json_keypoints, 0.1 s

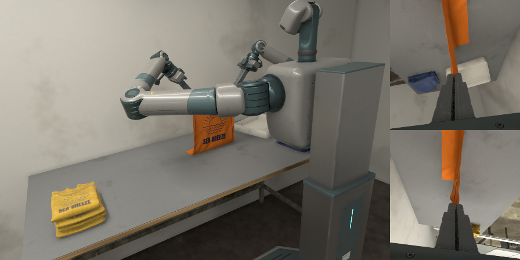R 604 -83 355, 3 64 -76, -100 0 -4, 2. L 602 193 355, 4 -64 -76, 100 1 5, 2. Base. Camera -636 835 665, 84 -43 -34, -48 -87 -8
{"right": {"points": [600.0, -160.3, 446.3, 615.0, -83.0, 355.1, 593.2, -83.0, 354.1]}, "left": {"points": [597.7, 270.5, 446.5, 613.3, 193.4, 355.3, 591.4, 193.3, 354.2]}, "base": [0.0, 0.0, 0.000]}

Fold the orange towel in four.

{"right": {"points": [572.4, -159.5, 420.4, 582.4, -82.4, 328.4, 562.4, -82.5, 328.4]}, "left": {"points": [570.9, 271.0, 419.5, 581.3, 193.8, 327.6, 561.2, 193.8, 327.6]}, "base": [0.0, -0.1, 0.000]}
